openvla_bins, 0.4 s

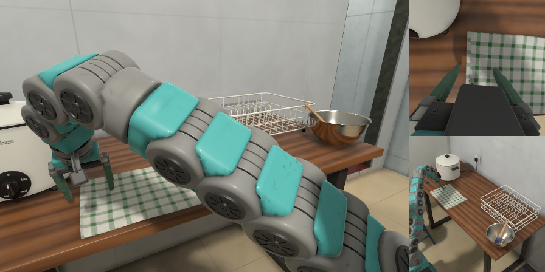R -266 126 555, -12 71 70, 92 -18 34, 80. Camera 341, -1 -94 -34

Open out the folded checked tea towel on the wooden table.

131 139 133 128 126 127 166
